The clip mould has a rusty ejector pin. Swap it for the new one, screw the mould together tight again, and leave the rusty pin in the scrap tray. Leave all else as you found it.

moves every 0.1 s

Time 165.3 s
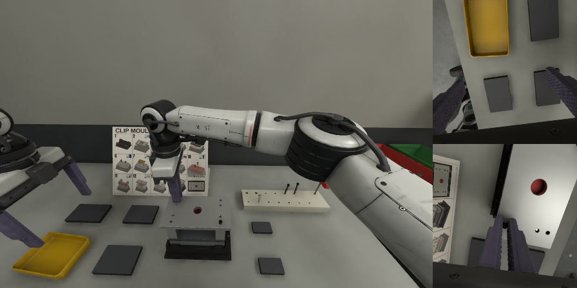C531 R476596326499600500515500401009e545530298 L405591309501600500503500600128e371529243

R499500501500447501500
R499500501500447501500
R499500501500447500500
R499500501501447500500
R499500501501447500500
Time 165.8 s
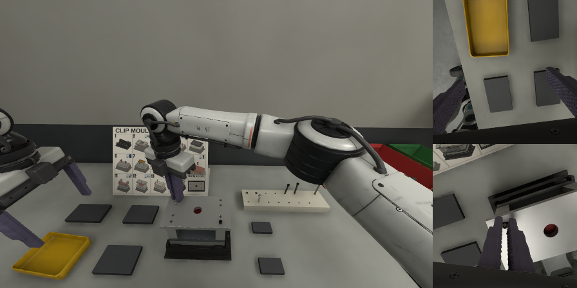C531 R476596327499600500592501460009e545532299 L405591309501600500503500600128e371529243

R499500500500447500500
R499500500500448500500
R499500500500448500500
R500500500500447500500
R500500500500447500500
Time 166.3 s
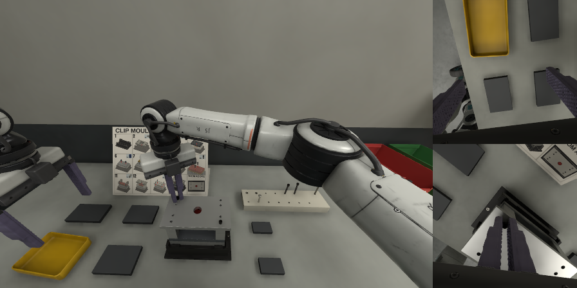C531 R476596328500600499582501557009e545533299 L405592309501600500503500600128e371529243

R500500500500451500515
R500500500500469500508
hold
hold
hold
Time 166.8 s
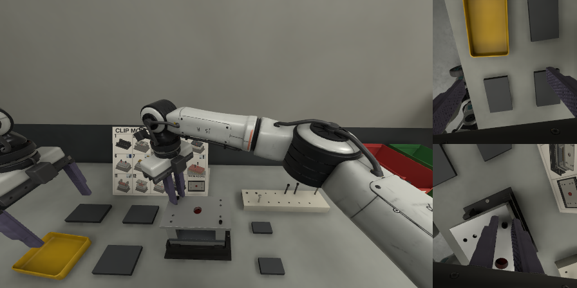C531 R476596328500600499556501583017e545534299 L405592309501600500503500600128e371529243

hold
hold
hold
R500500500500522500500
R500500500500545500500
R500500500500552500500
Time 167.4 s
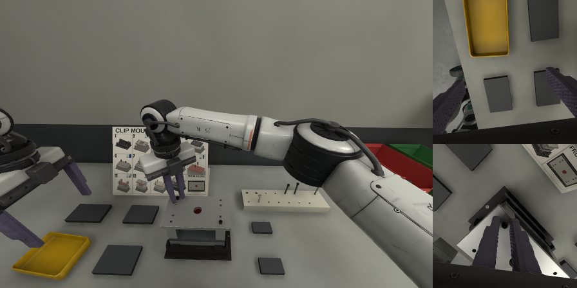C531 R476596328500600499580501560017e545534299 L405592309501600500503500600128e371529243

R500500500500552500500
R500500500500553500500
R500500500500553500500
R500500500500553501500
R500500500500553501500
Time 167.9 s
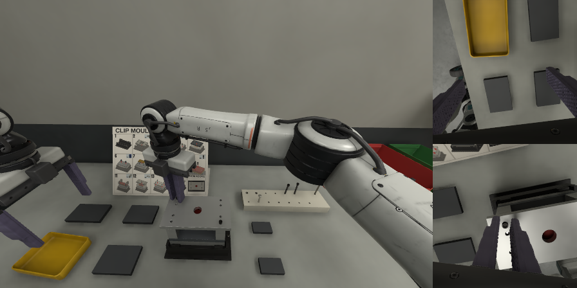C531 R476596327499600500589501454017e545533299 L405592309501600500503500600128e371529243

R500499500500553500500
R500499500500553500500e499493499
R500500500500552500500
R500500500500552500500
R500500499500553501500
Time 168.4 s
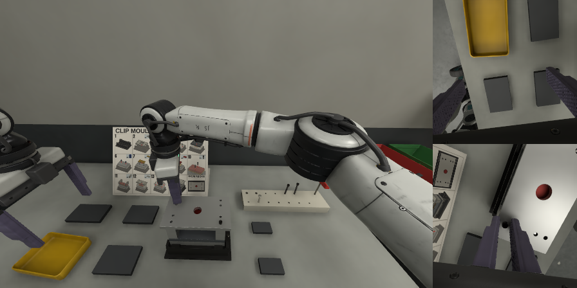C531 R476596326499600501509501400017e545530298 L405592309501600500503500600128e371529243

R500500500500553501500
R500500500500553500500
R500500500500553500500
R500500500500553500500
R500500501500552500500
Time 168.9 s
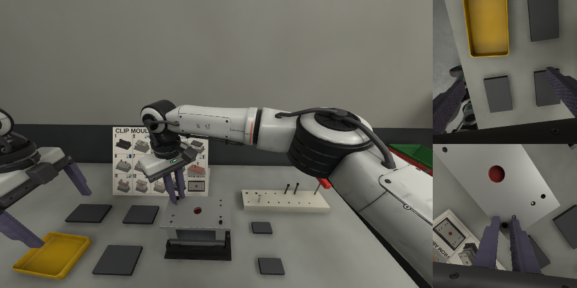C531 R475596326500600501420501440017e545528298 L405592309501600500503500600128e371529243

R499500500500552500500
R500500499500553500500
R500500500500553500500
R500500500500553500500
R500500500500553500500
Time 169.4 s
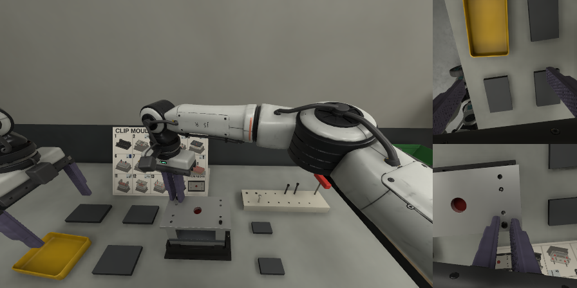C531 R474596327501600501407501536017e544526297 L405592309501600500503500600128e371529243

R500500500500552500500
R500500500500552500500
R500500500500553500500
R500500500500553500500e498491497
R500500500500549500500
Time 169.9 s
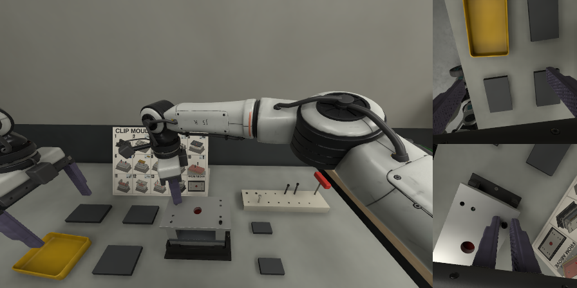C531 R475596328501600500480500598017e544523296 L405592309501600500503500600128e371529243

R500500500500530500500
R500500500500510500500
hold
R500500500500500500483
hold
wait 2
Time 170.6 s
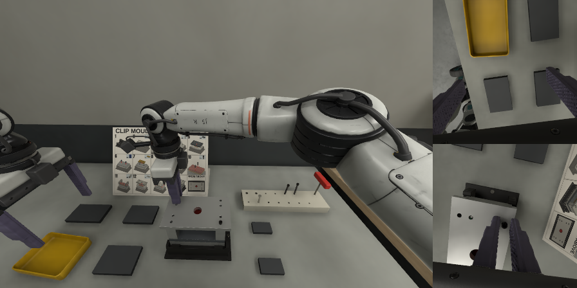C531 R475596328501600500498501600009e543522296 L405592309501600500503500600128e371529243

R500500500
hold
R500500500500496500500
R500500500500478500500
R500500500500458500500
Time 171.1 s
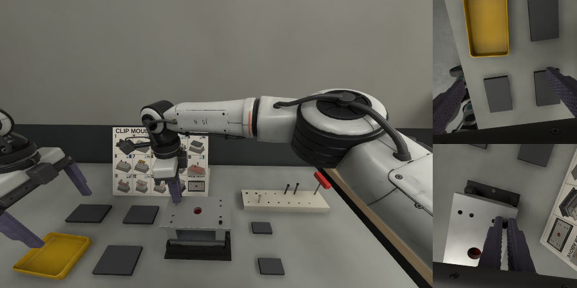C531 R475596328501600500490501600009e544522296 L405592309501600500503500600128e371529243

R500500500500449500500
R500500500500447500500
R500500501500447500500
R500500501500447500500
R500500501500448500500
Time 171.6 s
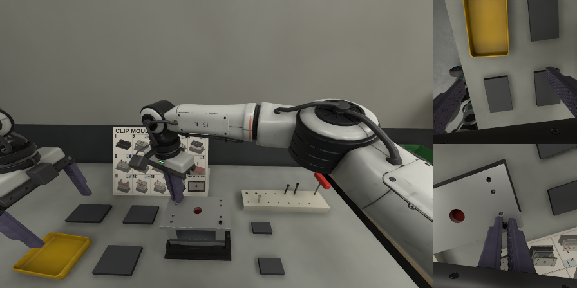C531 R474596327501600500412501548009e544526297 L405592309501600500503500600128e371529243

R500500501500448500500
R500500501500447500500
R499500501500447501500
R499500500500448501500
R499500500500448500500
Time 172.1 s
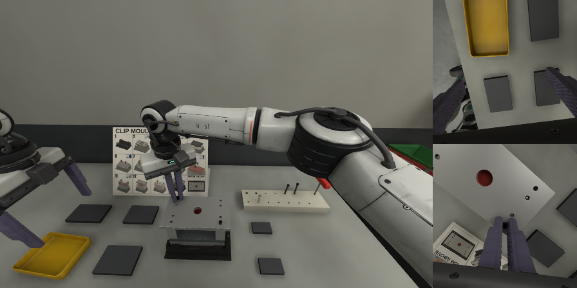C531 R475596326500600501418501443009e545528298 L405592309501600500503500600128e371529243

R499500500500447500500
R499500500500447501500
R499500500500447501500
R499500500500447500500
R499499500500447500500
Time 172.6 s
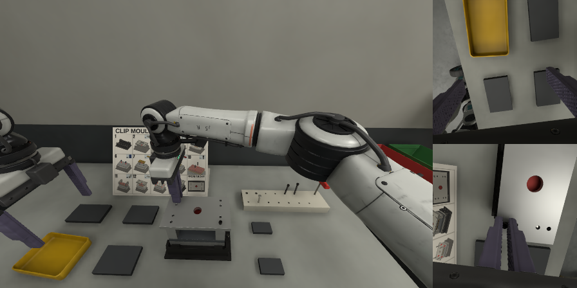C531 R476596326499600501505501400009e545530298 L405592309501600500503500600128e371529243

R499499500500447500500
R499499500500447500500
R499499500500447500500
R499500500500448500500
R499500499499448500500
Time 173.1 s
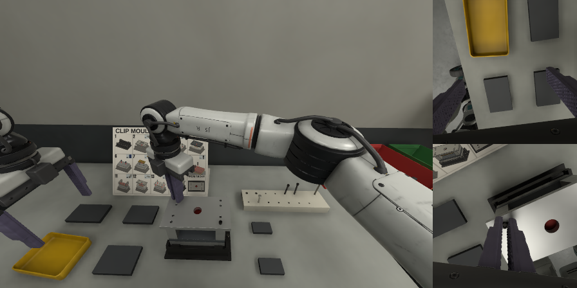C531 R476596327499600500582501443009e545532299 L405592309501600500503500600128e371529243

R499500499499447500500
R499499499500447500500
R499499500500447500500
R500499500500447500500
R500499500500447500500
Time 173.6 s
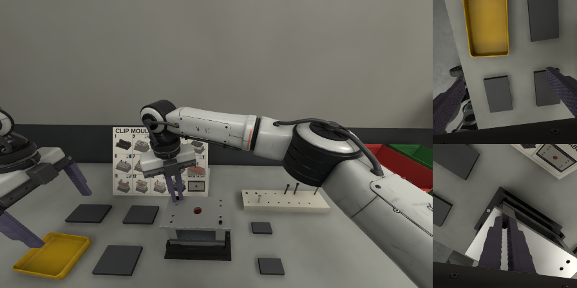C531 R476596328500600499592500539009e545534299 L405592309501600500503500600128e371529243

R500499500500451500514
R500499500500470500508
R500499500500490500500
hold
hold
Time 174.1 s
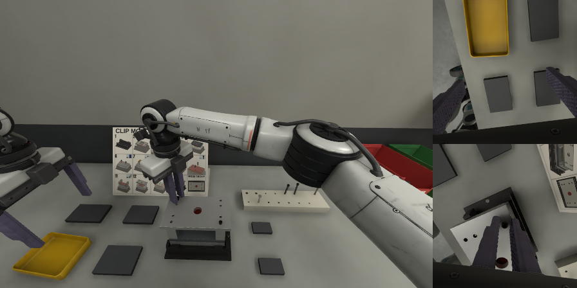C531 R476596328500600499556501583017e545534299 L405592309501600500503500600128e371529243

hold
hold
hold
R500500500500522500500
R500500500500544500500
R500500500500552500500
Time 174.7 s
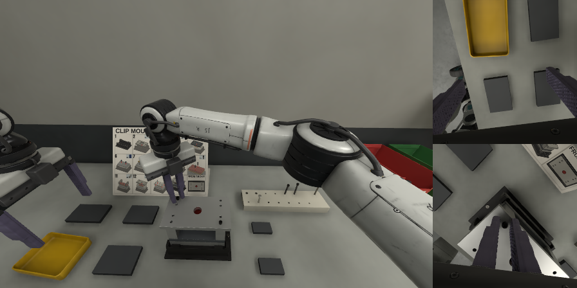C531 R476596328500600499586501551017e545534299 L405592309501600500503500600128e371529243

R500500500500553500500
R500500500500553500500
R500500500500552500500
R500500500500552500500
R500500500500553501500
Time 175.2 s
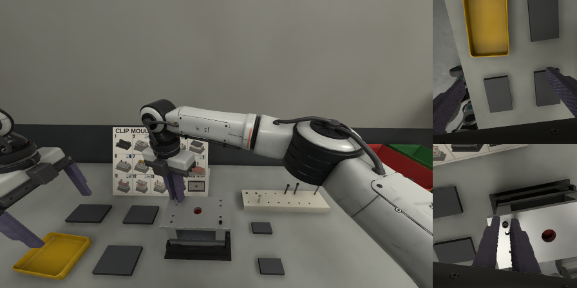C531 R476596327499600499589500455017e545533299 L405592309501600500503500600128e371529243

R500500500500553501500
R501500500500552500500
R500500500500552500500
R499500499500552500500
R500500499500552500500e500495499
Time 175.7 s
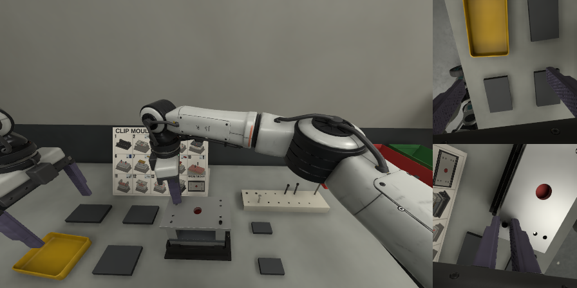C531 R476596326499600501520501402017e545531299 L405592309501600500503500600128e371529243

R501500500500553500500
R500500500500553500500
R500500500500552500500
R500500500500552500500
R500500500500553500500
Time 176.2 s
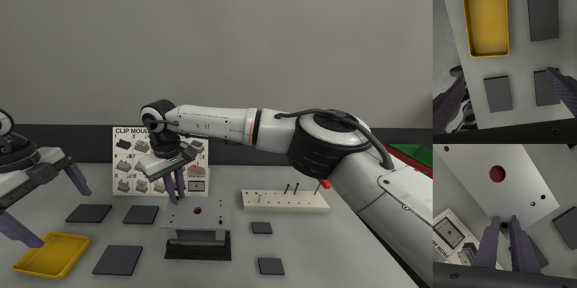C531 R475596326500600501421501439017e545529298 L405592309501600500503500600128e371529243

R500500500500553500500
R500500500500552500500
R500500500500552500500
R499500500500552500500e499491497
R500500500500552500500
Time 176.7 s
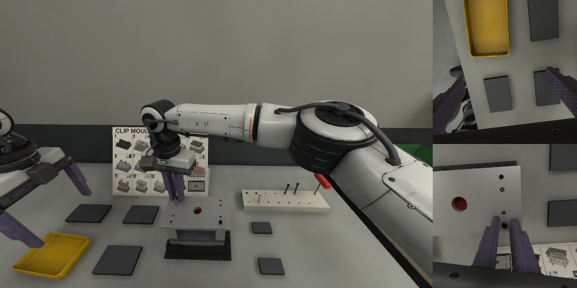C531 R474596327501600500406501533017e544526297 L405592309501600500503500600128e371529243

R500499501500553500500
R500500500500553500500
R500500500500552500500
R500500499500552500500
R500500500500549500500
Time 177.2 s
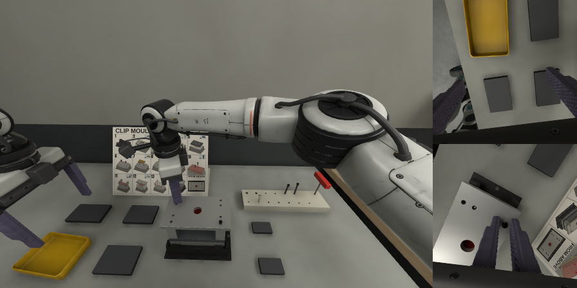C531 R475596327501600500477500597017e544522296 L405592309501600500503500600128e371529243

R500500500500530500500
R500500500500510500500
hold
R500500500500500500483
hold
hold
